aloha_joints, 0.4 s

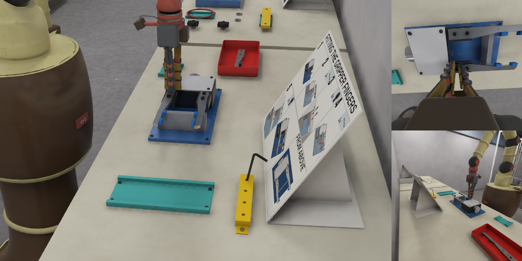R joints -9 2 39 109 0 30 -3, 456 71 91, 0 0 -100, 21 -98 0, 8. Torso joints 254. Base. Camera 984 -1097 691, -32 80 -50, 93 36 -1
[-0.164, 0.038, 0.684, 1.901, 0.000, 0.518, -0.050, 0.06, 0.254, 0.000, 0.000, 0.000]

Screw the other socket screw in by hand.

[-0.161, 0.035, 0.685, 1.904, -0.010, 0.514, 0.548, 0.05, 0.254, 0.000, 0.000, 0.000]
